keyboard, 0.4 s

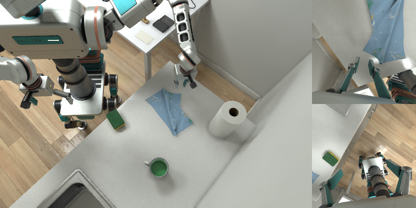R -442 863 395, 0 100 0, -100 0 -4, 144. L 144 1000 569, -2 100 8, -99 0 -16, 34. Camera 1085, 1 91 41, 100 -1 0

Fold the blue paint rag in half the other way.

L> d2 f27 s12 q1
